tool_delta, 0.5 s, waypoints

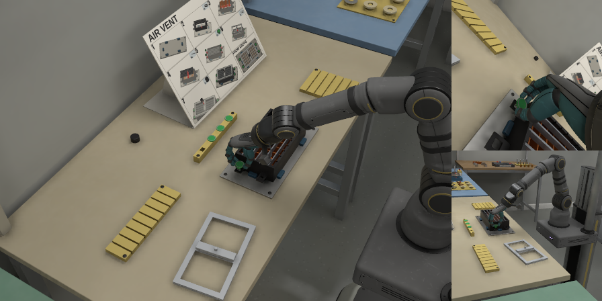R 19 1008 946, -4 100 1, -86 -4 50, 19, tips 13 23 104, 20 55 105, 6 54 105. Base. Camera 1922, -1 71 70, 100 2 0

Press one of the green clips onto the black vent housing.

R499500504500500500485t501504499i499498500m500498499 B500500500
